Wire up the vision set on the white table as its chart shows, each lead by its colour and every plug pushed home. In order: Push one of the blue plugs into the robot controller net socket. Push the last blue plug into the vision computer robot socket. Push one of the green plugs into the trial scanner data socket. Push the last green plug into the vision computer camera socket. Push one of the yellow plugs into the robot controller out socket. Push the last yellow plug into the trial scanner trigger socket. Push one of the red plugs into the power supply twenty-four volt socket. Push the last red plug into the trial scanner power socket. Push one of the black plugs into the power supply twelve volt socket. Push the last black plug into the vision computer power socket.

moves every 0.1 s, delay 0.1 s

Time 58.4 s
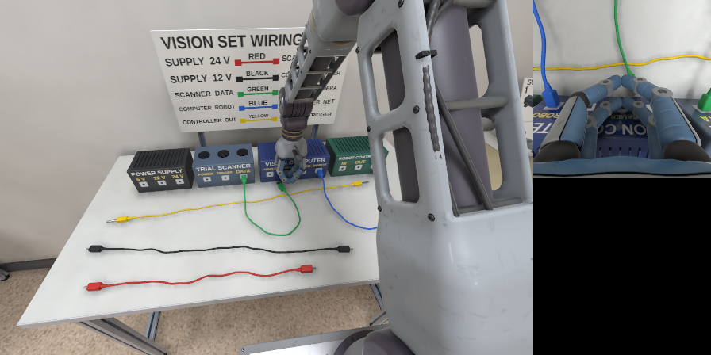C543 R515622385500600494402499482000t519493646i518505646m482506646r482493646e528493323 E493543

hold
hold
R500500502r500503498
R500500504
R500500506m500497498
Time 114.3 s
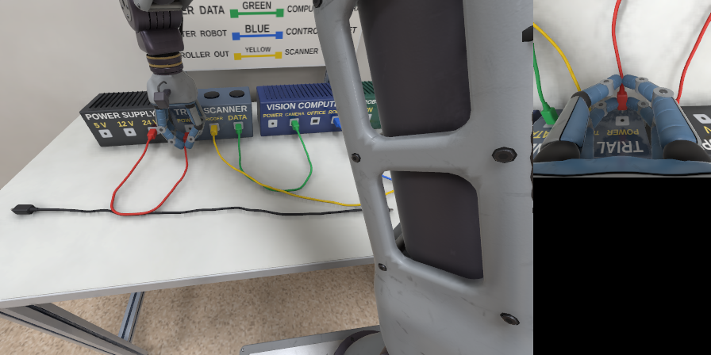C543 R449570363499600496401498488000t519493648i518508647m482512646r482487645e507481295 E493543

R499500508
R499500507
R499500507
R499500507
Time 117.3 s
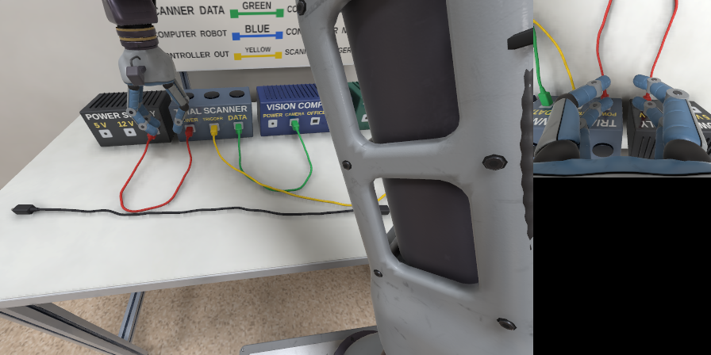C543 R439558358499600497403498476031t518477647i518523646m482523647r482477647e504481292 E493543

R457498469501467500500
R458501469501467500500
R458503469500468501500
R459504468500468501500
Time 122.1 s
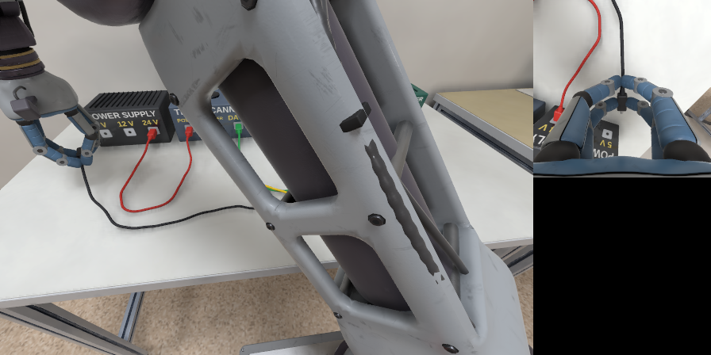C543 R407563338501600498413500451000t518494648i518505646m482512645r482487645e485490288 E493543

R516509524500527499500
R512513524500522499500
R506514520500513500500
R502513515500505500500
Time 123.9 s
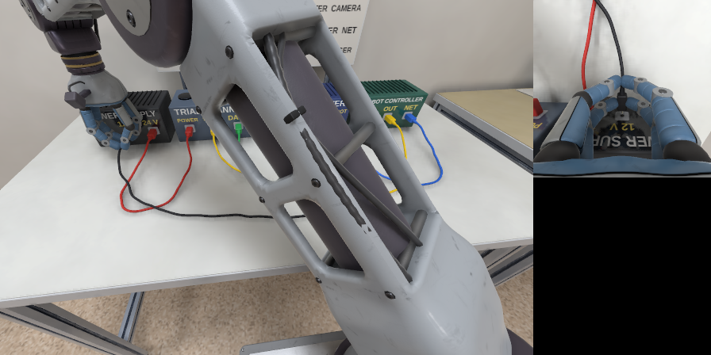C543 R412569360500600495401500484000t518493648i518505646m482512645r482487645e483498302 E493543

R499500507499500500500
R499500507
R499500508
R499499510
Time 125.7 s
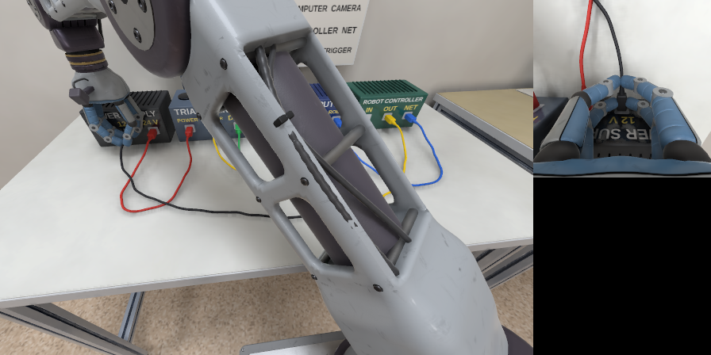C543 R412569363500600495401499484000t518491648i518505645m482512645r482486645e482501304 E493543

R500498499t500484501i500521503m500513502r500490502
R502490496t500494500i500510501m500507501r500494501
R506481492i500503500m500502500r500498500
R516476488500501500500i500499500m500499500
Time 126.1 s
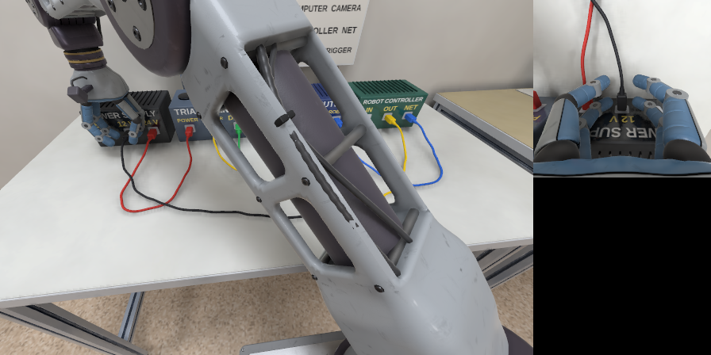C543 R412567363500600495401500484033t519475647i518524647m482524647r482476647e482500304 E493543

R528477484500503500500r500501500
R543482481500509500500i500499500
R554489480501516500500
R560494480501523500500
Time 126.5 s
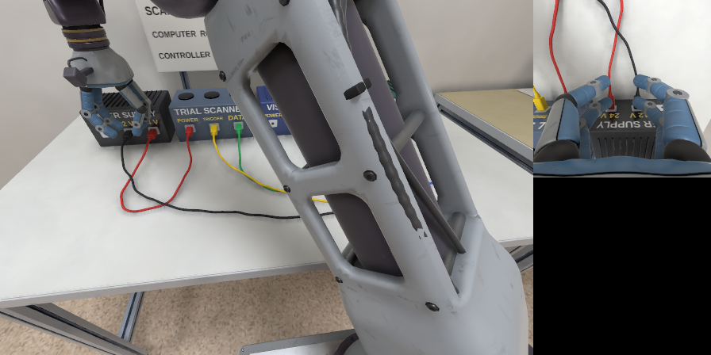C543 R423558356500600495401499490031t519476646i518524647m482524647r482477647e493488296 E493543

R561497480500528499500
R561498480500530499500
R562497480501530499500
R562497479501529499500
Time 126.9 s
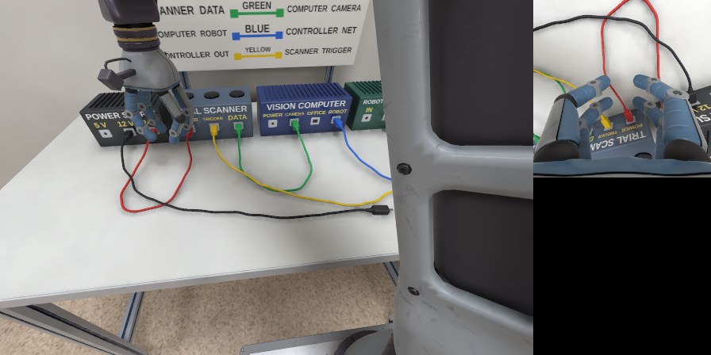C543 R452557346498600497406499534031t519476646i518524647m482523647r482477647e518472278 E493543

R561498479500529499500
R560497479500529499500
R560496479500529498500
R560496478500529498500
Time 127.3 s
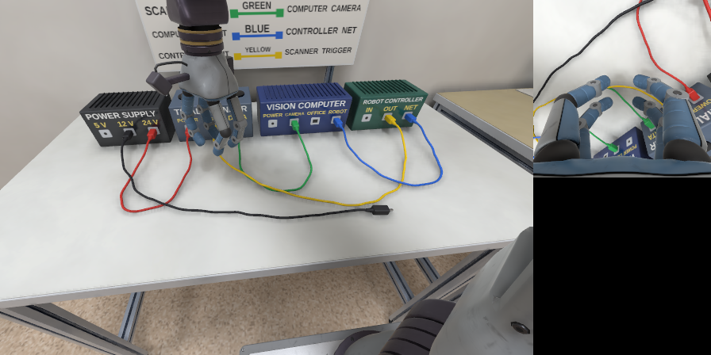C543 R479556337497600499429499570031t519476646i518524647m482523647r482477647e535467262 E493543

R560497477500530498500
R560497477500530499500
R560497478500529499500
R559496478500528498500
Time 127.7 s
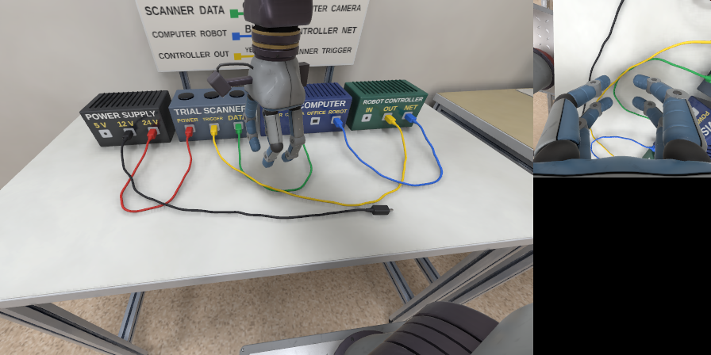C543 R501555329498600500461499592031t519476646i518524647m482523647r482477647e544467247 E493543

R556496479499525498500
R549497481499519498500
R541498485499512498500
R532498489500506499500
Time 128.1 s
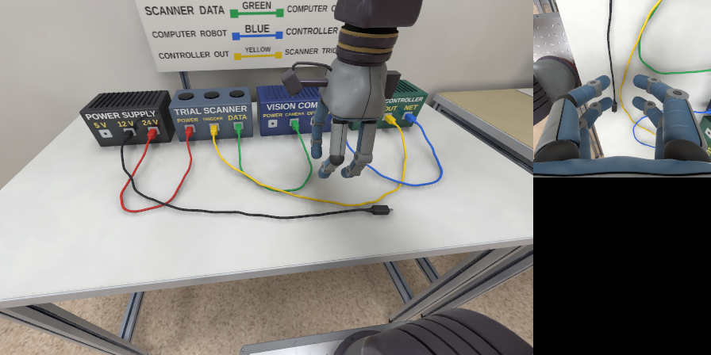C543 R527553318499600500499500600031t519476646i518524647m482523647r482477647e545470227 E493543

R524498492500502499500
R513498496
R504499499
hold
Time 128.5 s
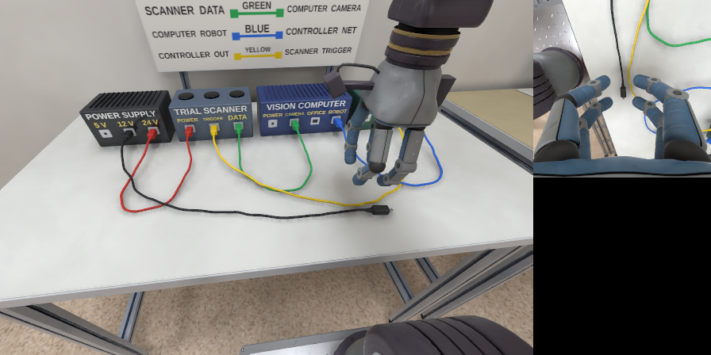C543 R536553315499600500502500600031t519476646i518524647m482523647r482477647e543471223 E493543

hold
R506507500
R512514500500499500500
R516518500
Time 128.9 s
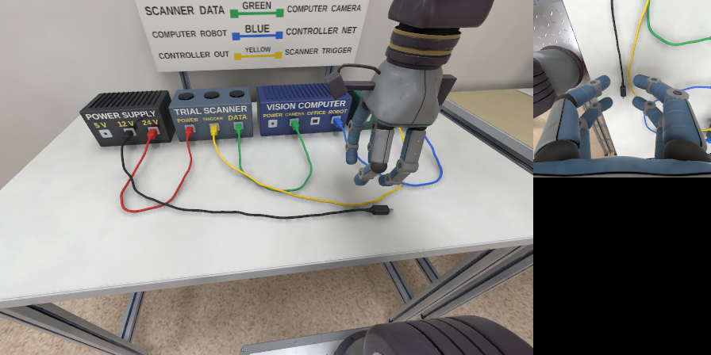C543 R536554315500600500502500600031t519476646i518524647m482523647r482477647e543471223 E493543

R517520500500498500500
R516519500
R513515499
R507507499
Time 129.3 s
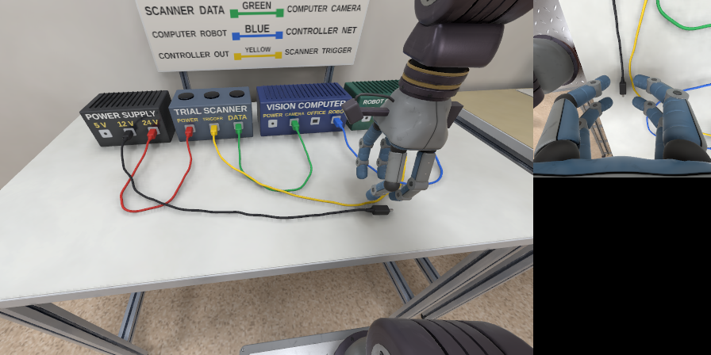C543 R543562315499600500500500600031t519476646i518524647m482523647r482477647e539470226 E493543

R502502500
hold
R500500500
R500501500t500501500i500498500m500498500r500503500
R500509500i500499500m500499500r500501500
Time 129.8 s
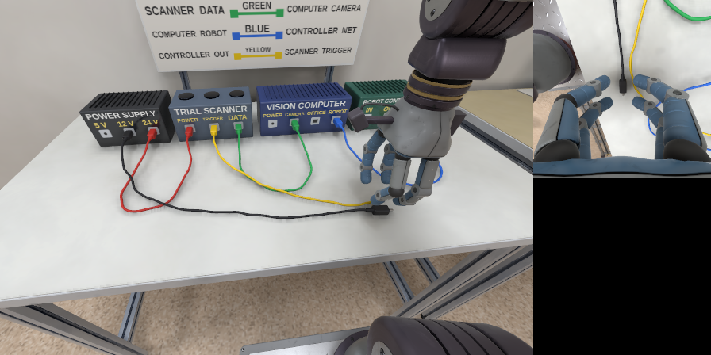C543 R545564315500600500500500600031t519477646i518523647m482523647r482478647e539470226 E493543

R500517500t500508498i500488496m500488496r500512496
R500523501t500501500i500499500m500498500r500502500
R500525500i500500501m500499500r500501500
R500520500t500507498i500489497m500489497r500511497
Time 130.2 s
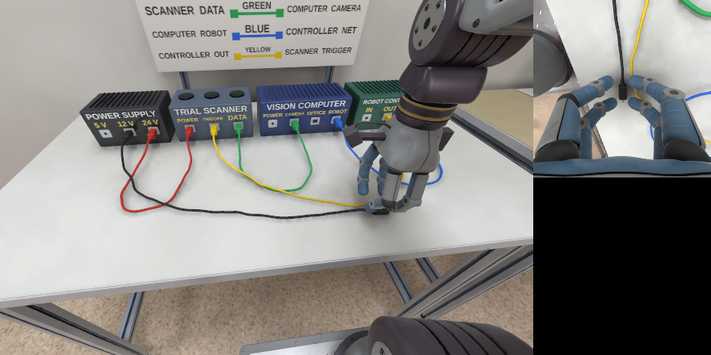C543 R545572315500600500500500600021t519481646i518518645m482517645r482483646e539469229 E493543

R500513500t500500501i500500501m500500501r500500501
R500508500t500502501i500498501m500498501r500502501
R500505500t500501502i500500502m500505502r500496502
Rt500504501i500496501
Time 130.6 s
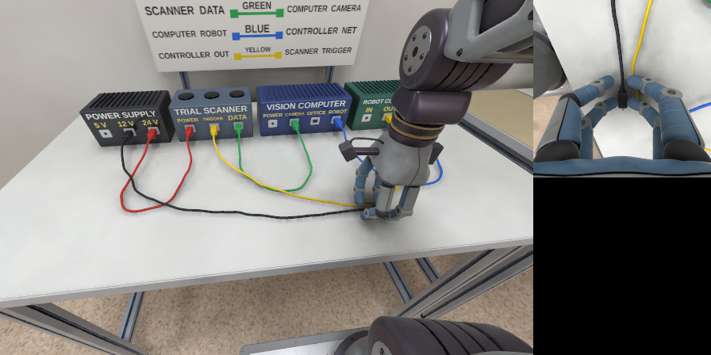C543 R545577315500600500500500600018t519482646i518516646m482516646r482485646e539468233 E493543

Rt500505500i500495500
Rt500506500i500495500
R500500499500499499500t500506500i500494500
Rt500505500i500494500
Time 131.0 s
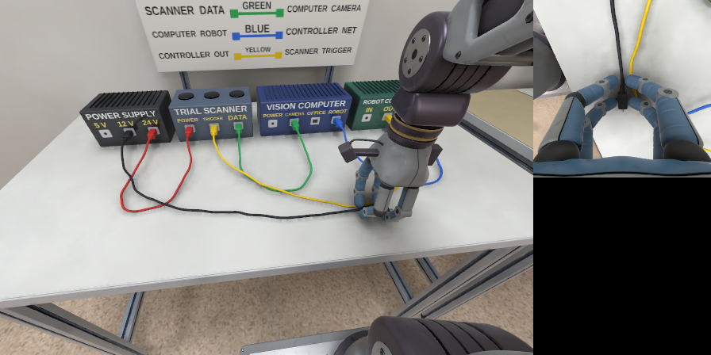C543 R545577315500600500500500600008t519489647i518512647m482517646r482484647e539468233 E493543

R500500500500500500500t500506500i500494500
Rt500506500i500494499
R500501500t500506499i500493499
Rt500507499i500492499
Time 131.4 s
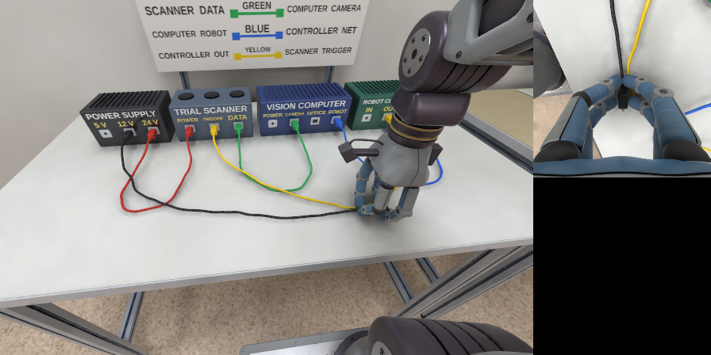C543 R545577315500600500499500600000t519493648i518509648m482517646r482484647e539468233 E493543

Rt500511495i500485493m500488496r500512496
R500500500t500523487i500468480m500471486r500530485
R499491500t500533476i500455464m500458473r500542472
R498479502500499500500t500534475i500454462m500458471r500542470
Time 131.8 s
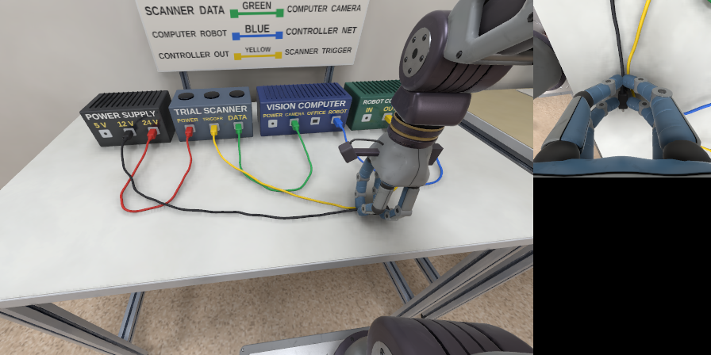C543 R545576315500600500499500600000t519495648i518507648m482514645r482488646e539468233 E493543

R493471507500492500500
R486470513500485500500t500531478m500459472
R480476519500477500500
R476485523500472500500
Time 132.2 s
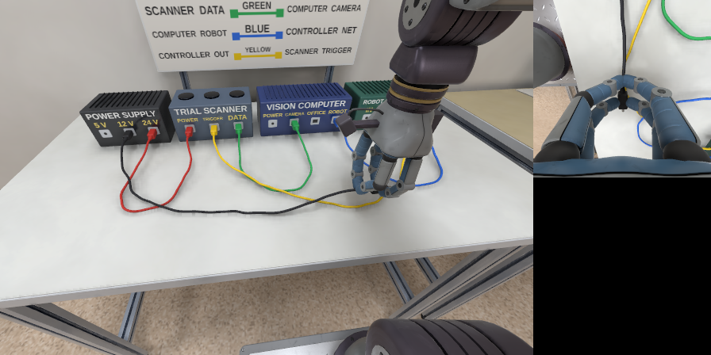C543 R541565319500600501484499599000t519498646i518507647m482513645r482488645e540469230 E493543

R474494525500469501500
R473498525500468501500
R473500525500468501500
R473500526500469501500
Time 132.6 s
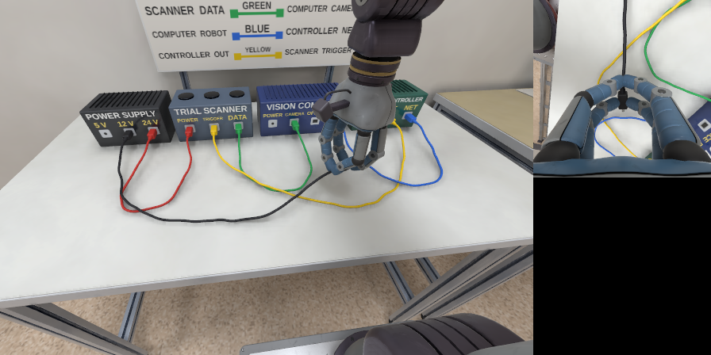C543 R528562331500600500437500578000t519498646i518507647m482513645r482488645e542467244 E493543

R473499526500469501500
R473499526500469500500
R473500525500469500500i500455463
R473501525500469501500
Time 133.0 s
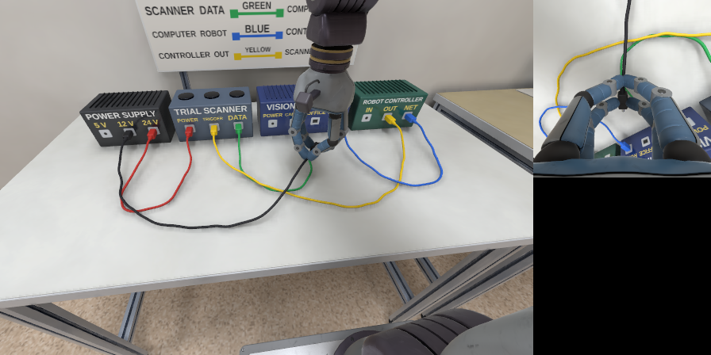C543 R518562341500600499411501546000t519497646i518507647m482513645r482488645e541466254 E493543

R474501526500468501500
R475504527500469500500
R478509528500474500500
R482513527500480501500
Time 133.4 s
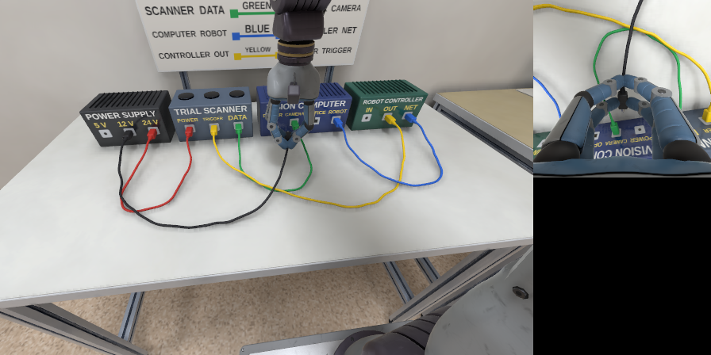C543 R507563352501600498400501502000t519497646i518507647m482513645r482488645e536468268 E493543

R488515522500489501500
R494514515
R498508508501499500500
R500502503
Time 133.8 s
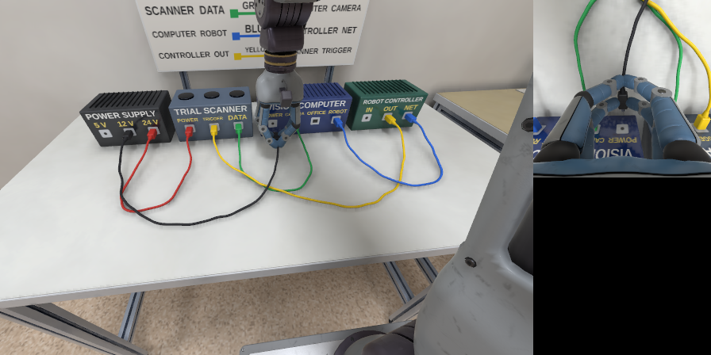C543 R503569361500600498401500488000t519497646i518507647m482513645r482488645e532470279 E493543

hold
hold
R500500506499501500500
R499500514498501500500
R499500518498500500500
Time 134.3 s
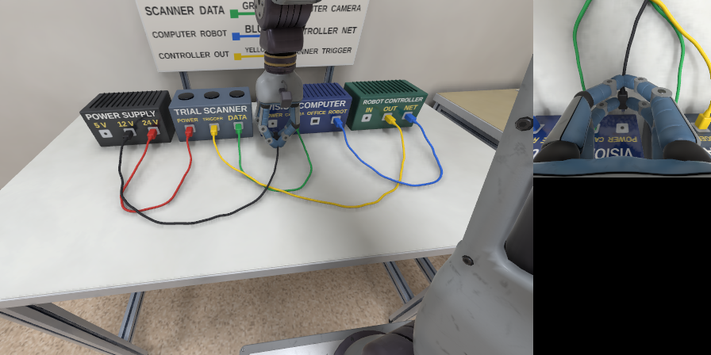C543 R503569362500600498401500488000t519497646i518507647m482513645r482488645e531471281 E493543

R499499518498500500500
R499499515
R499500512
R499500509
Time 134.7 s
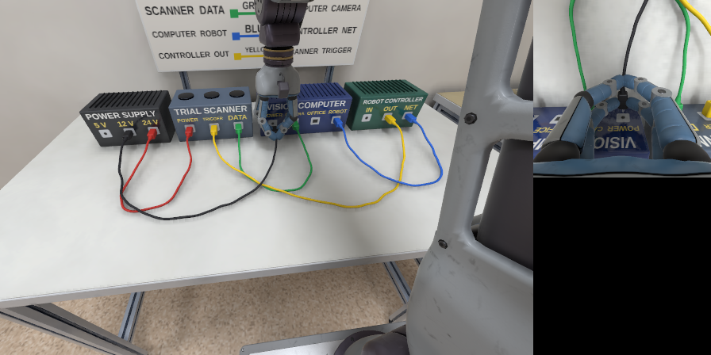C543 R502569369500600495401500488000t519497646i518507647m482513645r482488645e529473288 E493543

R499501508
R499500508
R499499508
R499501507
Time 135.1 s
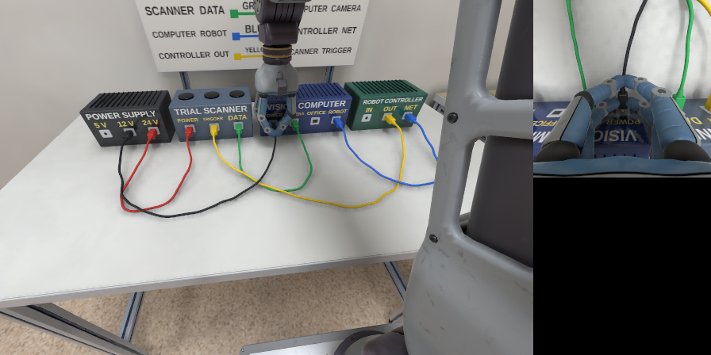C543 R502568373500600495401500488000t519498646i518507647m482513645r482488645e529474291 E493543

R500501505
hold
Rr500541471
hold
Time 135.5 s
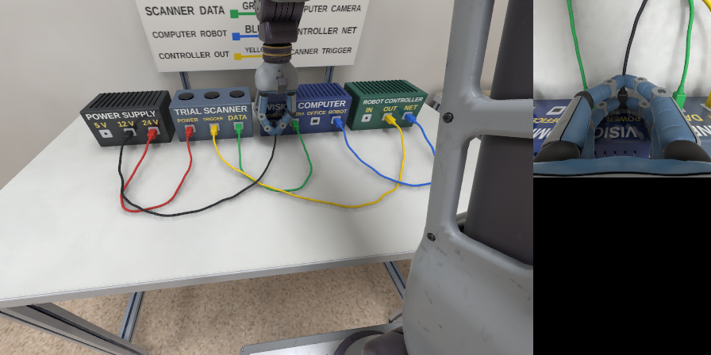C543 R502568373500600495401500488000t519498646i518507647m482513645r482488645e528475292 E493543

R499501506
R499501508
R499501509
R499501508
hold
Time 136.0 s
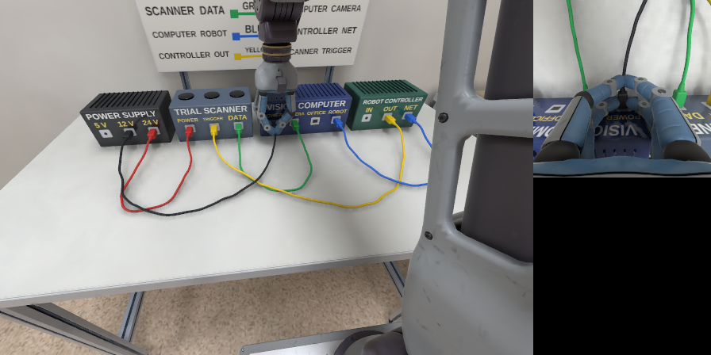C543 R502568375501600494401500488000t519498646i518507647m482513645r482488645e528475293 E493543

R499501507501500500500
R499501505
R500501502
R500501500
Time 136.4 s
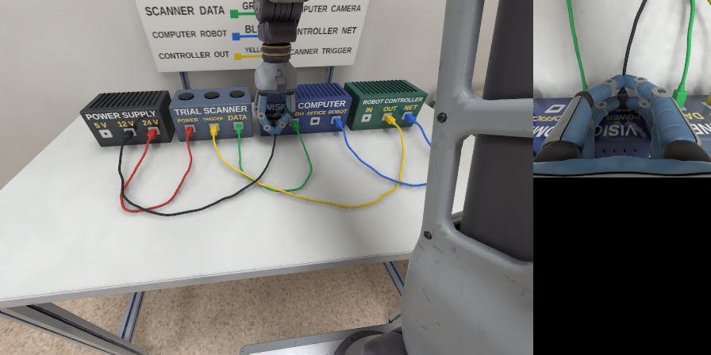C543 R502568374501600495401500488000t519498646i518507647m482513645r482488645e528475293 E493543

R500500498
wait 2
R500501500t500530478i500455464
R500501501t500520486i500467476m500469482r500531481
Rt500498497i500493493m500491496r500509496
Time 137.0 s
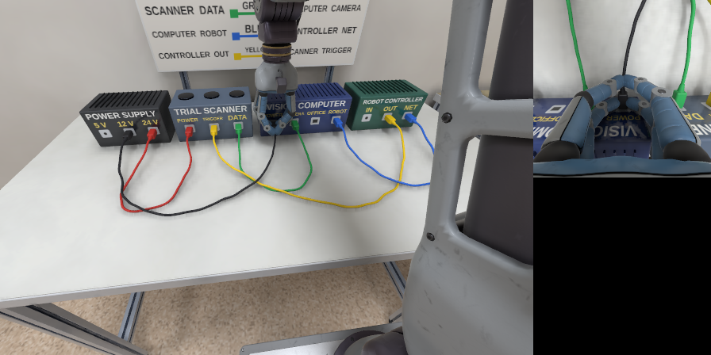C543 R502568374500600495401500488000t519497646i518507647m482513645r482488645e528475292 E493543

Rt500482500i500514499m500507501r500491501
Rt499479501i500517499m500510501r500488501
R500499500t499491503i500508502m500500502r500499502
R500491497t500499501i500503501m500500501r500500501
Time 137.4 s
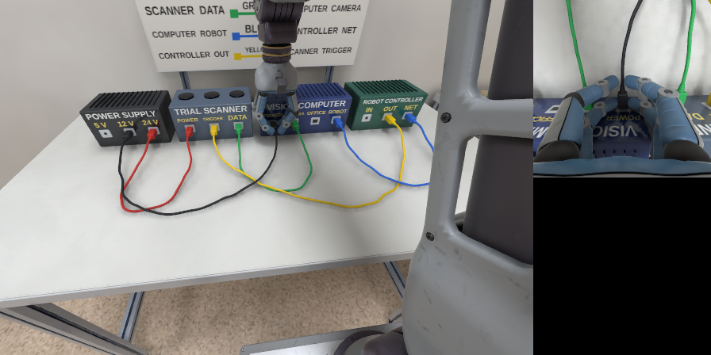C543 R502569374500600495401500488015t519483646i518515646m482518646r482482646e528475292 E493543

R501482494t500501500i500501500m500500501r500500501
R501474489t500494500i500506500m500506500r500494500
R502469486t500491500i500509500m500509500r500491500
R502464481t500489499i500511500m500511499r500489499
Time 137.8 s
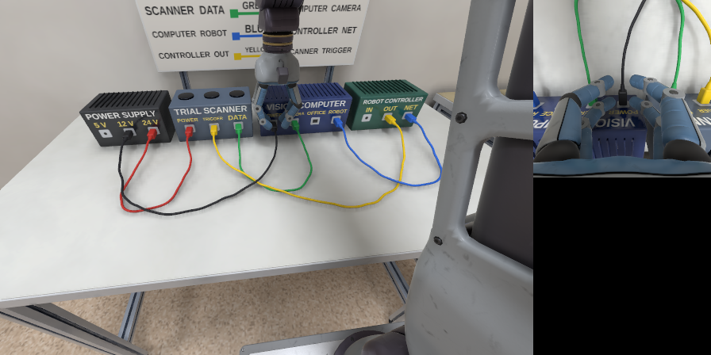C543 R502562372500600495401500488024t518480647i518520646m482520647r482480647e529473288 E493543

R503462478t500489499i500511500m500512499r500488499
R503461476t500489500i500512500m500512500r500488500
R503463476t500489500i500512500m500512500r500488500
R502467478t500491500i500511500m500510500r500490500
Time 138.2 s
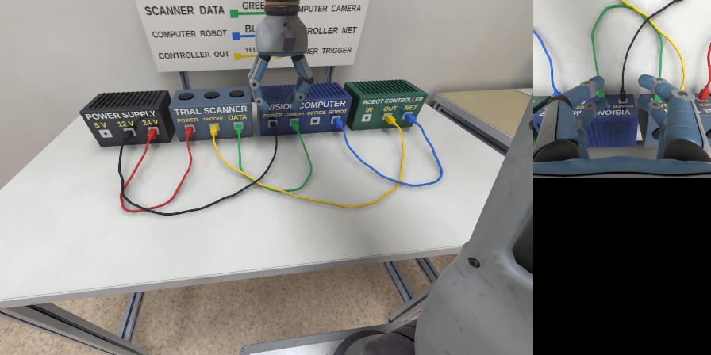C543 R503546363500600496401500488050t518467646i518532647m482533646r482467647e533469277 E493543

R502472481t500494500i500507500
R502478485
R501483488
R500491494
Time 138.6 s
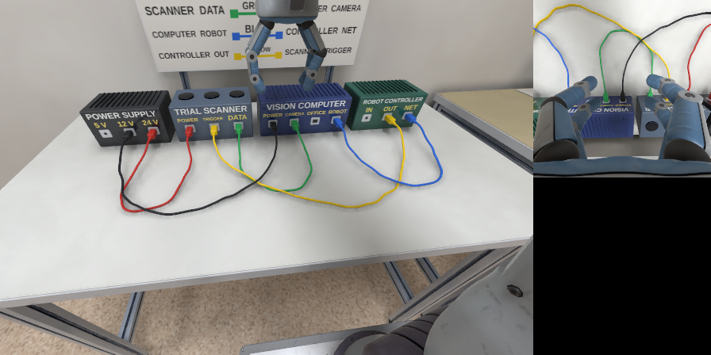C543 R504533354500600496401500488069t518458646i518542647m482542646r482458647e535468268 E493543

R500497498
hold
hold
hold
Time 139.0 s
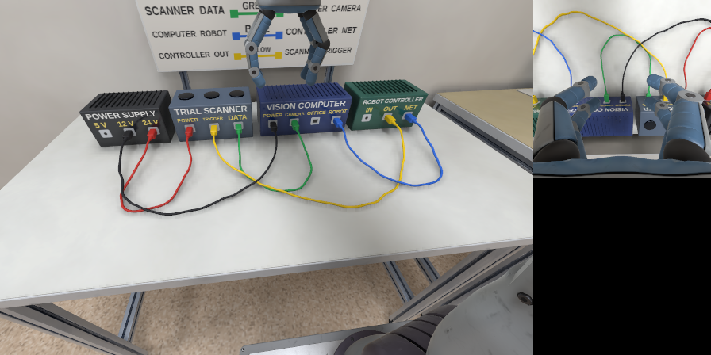C543 R504531352501600495401500488069t518457647i518543647m482542646r482458647e536467267 E493543

hold
hold
hold
hold
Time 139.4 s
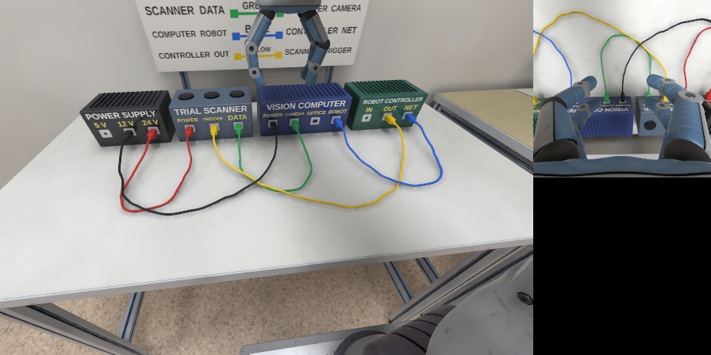C543 R504531352501600495401500488069t518457647i518543647m482542646r482458647e536467267 E493543

hold
hold
hold
hold
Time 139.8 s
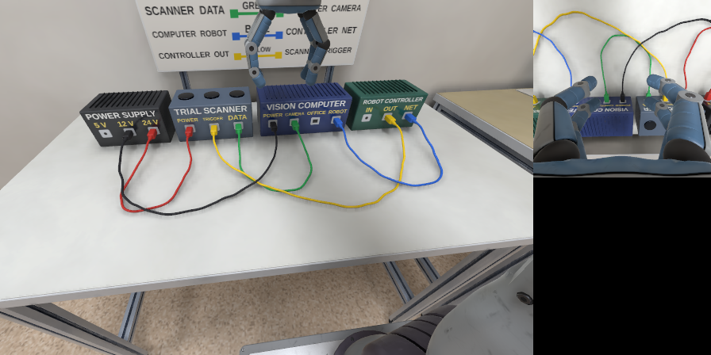C543 R504531352501600495401500488069t518457647i518543647m482542646r482458647e536467267 E493543

done
